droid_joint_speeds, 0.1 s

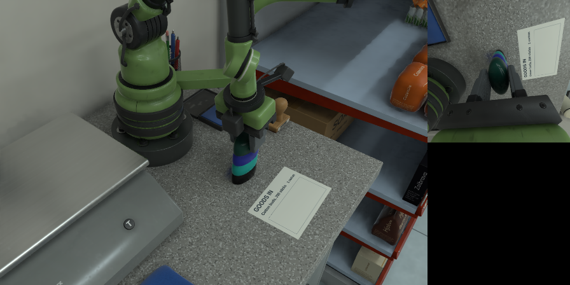R joints -46 36 137 57 16 27, 126 185 99, -15 15 -98, 71 71 0, 35. Camera 675 56 578, -74 9 -66, 11 99 0

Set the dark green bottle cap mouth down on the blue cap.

[0.00, 0.04, -0.01, 0.05, -0.01, -0.06, 0.28]
